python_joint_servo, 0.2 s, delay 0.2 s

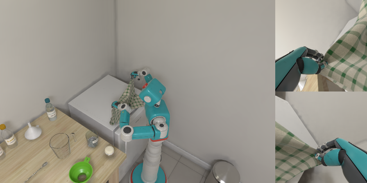R joints -32 43 100 104 66 -85 -12, 120 -515 183, 26 -20 -94, 75 -57 33, 0, tips 11 28 81, 13 37 82, 3 38 82, -8 33 80, -18 35 72. L joints 93 5 -86 108 37 -53 63, 307 -178 184, 24 -39 -89, -49 75 -46, 1, tips 12 -28 80, 14 -40 82, 2 -38 82, -8 -36 81, -18 -36 72. Torso joints 357. Camera 400 939 1322, -17 -73 -66, -98 18 5
right.servo_j([-0.557, 0.747, 1.741, 1.817, 1.148, -1.482, -0.215])
right.gripper.move(0.000)
right.move_thumb(0.011, 0.028, 0.081)
right.move_index(0.013, 0.037, 0.082)
right.move_middle(0.003, 0.038, 0.082)
right.move_ring(-0.008, 0.033, 0.080)
right.move_little(-0.018, 0.035, 0.072)
left.servo_j([1.631, 0.095, -1.493, 1.886, 0.645, -0.930, 1.091])
left.gripper.move(0.001)
left.move_thumb(0.012, -0.028, 0.080)
left.move_index(0.014, -0.040, 0.082)
left.move_middle(0.002, -0.038, 0.082)
left.move_ring(-0.008, -0.036, 0.081)
left.move_little(-0.018, -0.036, 0.072)
torso.move(0.357)

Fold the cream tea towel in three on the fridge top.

right.servo_j([-0.406, 0.654, 1.450, 1.759, 0.973, -1.159, -0.230])
right.move_thumb(0.011, 0.035, 0.078)
right.move_index(0.014, 0.033, 0.081)
right.move_middle(0.003, 0.037, 0.081)
left.servo_j([1.402, 0.011, -1.553, 1.624, 0.317, -0.747, 1.117])
left.gripper.move(0.000)
left.move_thumb(0.011, -0.035, 0.078)
left.move_index(0.013, -0.035, 0.081)
left.move_middle(0.002, -0.037, 0.081)
left.move_ring(-0.008, -0.035, 0.080)
left.move_little(-0.018, -0.037, 0.072)
